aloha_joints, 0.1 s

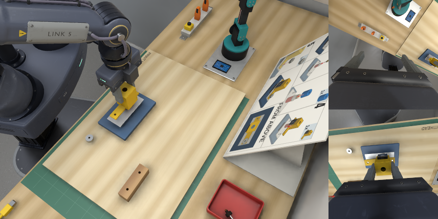R joints 4 26 30 109 -36 62 68, 404 -118 867, 0 0 -100, 39 92 0, 41. L joints -8 25 -2 68 -19 89 7, 512 253 1021, 0 0 -100, 0 -100 0, 110. Torso joints 405. Base. Camera 604 -531 1459, -12 53 -84, 98 19 -2
[-0.137, 0.433, -0.036, 1.195, -0.333, 1.552, 0.116, 1.00, 0.063, 0.458, 0.520, 1.906, -0.624, 1.082, 1.195, 0.37, 0.405, 0.000, 0.000, 0.000]

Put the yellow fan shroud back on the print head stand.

[-0.136, 0.433, -0.037, 1.195, -0.333, 1.552, 0.116, 1.00, 0.060, 0.464, 0.516, 1.909, -0.628, 1.075, 1.204, 0.28, 0.405, 0.000, 0.000, 0.000]
